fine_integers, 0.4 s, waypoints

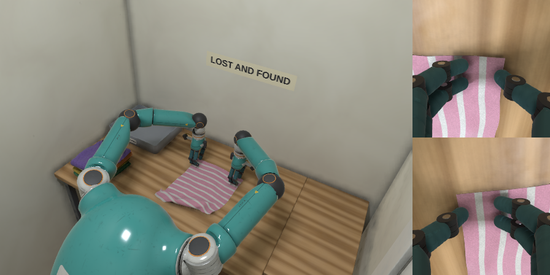R 615 -70 822, 0 0 -100, -100 3 0, 28, tips 0 -23 146, 12 22 147, -12 22 147. L 611 148 820, 0 0 -100, 100 6 0, 28, tips 0 23 146, 12 -22 147, -12 -22 147. Base. Camera -332 -502 1885, 65 42 -63, 57 -82 4
61508,-7024,82201,21900,-22493,-44,2757,0,-2287,14560,1152,2179,14689,-1151,2180,14657,61076,14765,82004,21524,22831,-24,2796,0,2300,14576,1152,-2209,14715,-1152,-2204,14716,0,0,0

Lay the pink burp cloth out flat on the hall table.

61508,-7024,81801,22081,-22317,-61,2743,0,-2180,14548,1152,2192,14684,-1152,2136,14651,61076,14765,81604,21479,22917,44,2765,0,2250,14569,1152,-2221,14709,-1152,-2216,14711,-11,12,5
